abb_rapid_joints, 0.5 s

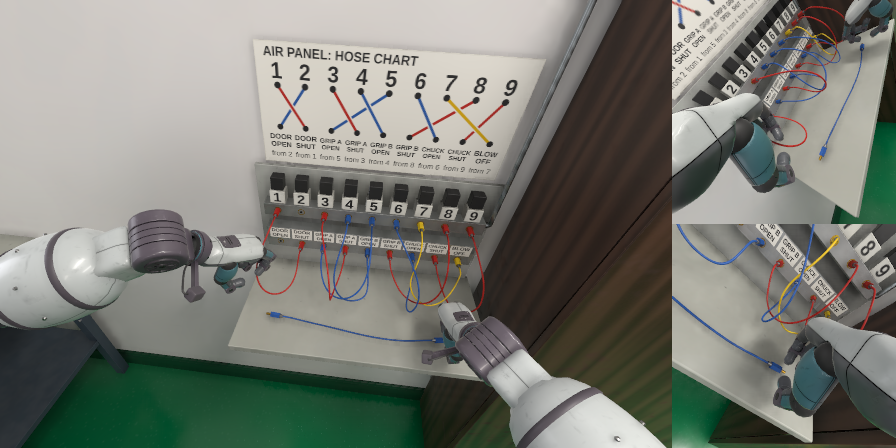R joints 74 47 -77 99 36 -51 37, 774 -172 30, 16 -11 -98, 91 41 11, 12, tips 24 36 133, 26 81 136, 8 54 93. L joints 37 58 -26 128 38 -73 26, 610 281 153, 17 11 -98, -94 32 -12, 13, tips 24 -35 133, 26 -81 135, 9 -55 92. Torso joints 537. Base. Camera 276 -102 708, 70 35 -63, 48 -88 4
T_ROB_R: MoveAbsJ [74.0,46.6,-77.4,98.8,35.7,-51.3,37.4], vmax, fine, tool0;
T_ROB_R: g_MoveTo 11.6;
T_ROB_R: Set_thumb [23.9,35.8,133.4];
T_ROB_R: Set_index [25.7,81.4,135.8];
T_ROB_R: Set_middle [8.3,54.1,92.8];
T_ROB_L: MoveAbsJ [36.7,57.7,-25.7,128.4,38.5,-72.7,26.3], vmax, fine, tool0;
T_ROB_L: g_MoveTo 12.5;
T_ROB_L: Set_thumb [23.7,-35.0,133.2];
T_ROB_L: Set_index [25.8,-81.1,135.4];
T_ROB_L: Set_middle [9.0,-54.7,92.3];
Set_torso [537.2];
Set_base [0.0,0.0,0.0];

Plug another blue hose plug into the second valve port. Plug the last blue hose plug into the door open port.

T_ROB_R: g_MoveTo 11.3;
T_ROB_R: Set_index [25.6,81.5,135.7];
T_ROB_R: Set_middle [8.0,54.2,92.6];
T_ROB_L: MoveAbsJ [34.5,47.0,-31.4,129.8,15.7,-89.6,45.0], vmax, fine, tool0;
T_ROB_L: g_MoveTo 12.4;
T_ROB_L: Set_thumb [23.7,-34.4,133.4];
T_ROB_L: Set_index [25.5,-80.7,135.2];
T_ROB_L: Set_middle [9.0,-55.4,92.2];
Set_base [-0.1,0.0,0.0];
